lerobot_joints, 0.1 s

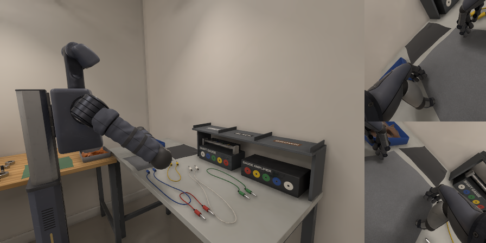R joints 47 23 -77 118 16 -91 71, 436 2 30, 0 0 -100, 98 19 0, 60, tips 15 9 124, 21 84 126, 4 84 125, -12 85 122, -26 83 111. L joints 36 63 -64 132 26 -67 62, 427 212 32, 0 1 -100, -99 16 0, 60, tips 15 -9 124, 21 -84 126, 4 -84 125, -12 -85 122, -26 -83 111. Torso joints 720. Base. Camera -33 -955 432, 58 80 -15, 81 -59 -2
{"right_j1.pos": 46.8, "right_j2.pos": 23.1, "right_j3.pos": -76.8, "right_j4.pos": 118.3, "right_j5.pos": 16.4, "right_j6.pos": -91.4, "right_j7.pos": 71.1, "right_grip.pos": 62, "right_thumb_x.pos": 15.1, "right_thumb_y.pos": 9.2, "right_thumb_z.pos": 124.4, "right_index_x.pos": 21.0, "right_index_y.pos": 84.0, "right_index_z.pos": 125.5, "right_middle_x.pos": 4.1, "right_middle_y.pos": 84.1, "right_middle_z.pos": 125.4, "right_ring_x.pos": -12.4, "right_ring_y.pos": 85.0, "right_ring_z.pos": 121.7, "right_little_x.pos": -26.4, "right_little_y.pos": 83.0, "right_little_z.pos": 110.8, "left_j1.pos": 36.0, "left_j2.pos": 63.4, "left_j3.pos": -63.9, "left_j4.pos": 131.7, "left_j5.pos": 25.7, "left_j6.pos": -67.3, "left_j7.pos": 61.7, "left_grip.pos": 62, "left_thumb_x.pos": 15.2, "left_thumb_y.pos": -9.2, "left_thumb_z.pos": 124.4, "left_index_x.pos": 21.0, "left_index_y.pos": -84.0, "left_index_z.pos": 125.5, "left_middle_x.pos": 4.1, "left_middle_y.pos": -84.1, "left_middle_z.pos": 125.4, "left_ring_x.pos": -12.4, "left_ring_y.pos": -84.9, "left_ring_z.pos": 121.6, "left_little_x.pos": -26.4, "left_little_y.pos": -83.0, "left_little_z.pos": 110.8, "t1.pos": 720.2, "forward.pos": 0.0, "left.pos": 0.0, "turn_left.pos": 0.0}

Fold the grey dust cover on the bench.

{"right_j1.pos": 46.3, "right_j2.pos": 23.1, "right_j3.pos": -77.6, "right_j4.pos": 117.5, "right_j5.pos": 15.6, "right_j6.pos": -90.3, "right_j7.pos": 71.5, "right_grip.pos": 62, "right_thumb_x.pos": 15.2, "right_thumb_y.pos": 9.0, "right_thumb_z.pos": 124.4, "right_index_x.pos": 21.0, "right_index_y.pos": 84.1, "right_index_z.pos": 125.5, "right_middle_x.pos": 4.0, "right_middle_y.pos": 84.0, "right_middle_z.pos": 125.3, "right_ring_x.pos": -12.4, "right_ring_y.pos": 84.5, "right_ring_z.pos": 121.7, "right_little_x.pos": -27.2, "right_little_y.pos": 86.5, "right_little_z.pos": 109.1, "left_j1.pos": 35.3, "left_j2.pos": 62.8, "left_j3.pos": -64.2, "left_j4.pos": 130.7, "left_j5.pos": 24.7, "left_j6.pos": -66.6, "left_j7.pos": 61.8, "left_grip.pos": 62, "left_thumb_x.pos": 15.3, "left_thumb_y.pos": -9.0, "left_thumb_z.pos": 124.4, "left_index_x.pos": 21.0, "left_index_y.pos": -84.1, "left_index_z.pos": 125.5, "left_middle_x.pos": 4.1, "left_middle_y.pos": -84.0, "left_middle_z.pos": 125.4, "left_ring_x.pos": -12.5, "left_ring_y.pos": -85.2, "left_ring_z.pos": 121.6, "left_little_x.pos": -27.2, "left_little_y.pos": -86.5, "left_little_z.pos": 109.1, "t1.pos": 720.5, "forward.pos": 0.2, "left.pos": 0.0, "turn_left.pos": 0.0}
